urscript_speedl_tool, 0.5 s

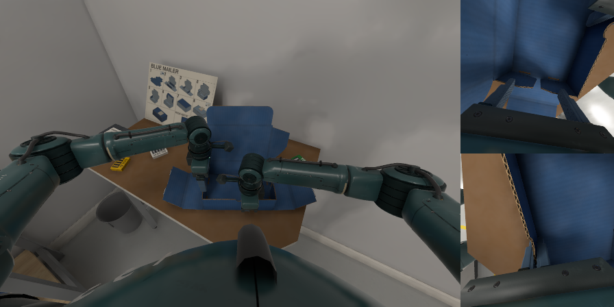R 56 548 285, 0 100 1, 2 -1 100, 2. L -88 491 369, -1 100 3, -2 3 -100, 87. Base. Camera 575, 0 71 70, 100 0 0

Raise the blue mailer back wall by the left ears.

speedl(in_tool([-0.003, -0.001, -0.031, 0.00, 0.00, 0.00]), a=5) # right
rq_move(184) # right
speedl(in_tool([0.000, 0.003, 0.000, 0.00, 0.01, 0.00]), a=5) # left
rq_move(68) # left
set_base([0.000, 0.000, 0.000])
